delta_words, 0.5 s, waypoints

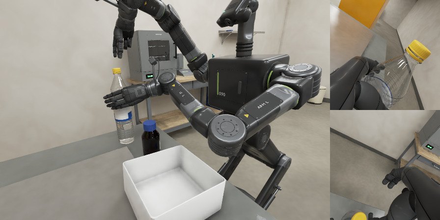R -193 3 693, -18 98 -5, -40 -2 92, 71, tips 15 4 124, 24 89 125, 6 89 125, -10 40 66, -21 39 59. L -208 166 656, -78 31 55, 58 0 82, 96, tips 15 13 123, 21 -106 124, 4 -107 125, -13 -107 121, -28 -105 102. Camera 384, -2 35 94, 100 5 0

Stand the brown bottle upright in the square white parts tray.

R right 5 up 5 away 79 tipnear 5 tipleft 17 close 1t499500499i500500500m500501500l500500500 L right 72 up 22 near 54 tipaway 0t500501500i500499499m500500500r500500500l500499500
